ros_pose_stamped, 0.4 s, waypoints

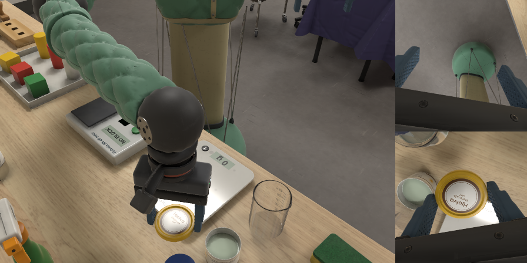R 1053 -43 100, 8 -2 -100, -17 -98 0, 70. L 572 294 274, 0 0 -100, 0 -100 0, 110. Camera 1390 -5 601, -75 0 -67, 0 100 0
right_pose: {position: {x: 1.0531, y: -0.0434, z: 0.0998}, orientation: {x: 0.995, y: -0.088, z: 0.038, w: 0.006}}
right_gripper: {position: 0.0699}
left_pose: {position: {x: 0.5716, y: 0.2941, z: 0.2735}, orientation: {x: 1.000, y: 0.000, z: -0.001, w: 0.000}}
left_gripper: {position: 0.1100}

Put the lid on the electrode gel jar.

right_pose: {position: {x: 1.0678, y: 0.0125, z: 0.0925}, orientation: {x: 0.995, y: -0.087, z: 0.042, w: 0.006}}
right_gripper: {position: 0.0598}
left_pose: {position: {x: 0.5707, y: 0.2945, z: 0.2738}, orientation: {x: 1.000, y: 0.001, z: -0.001, w: 0.000}}
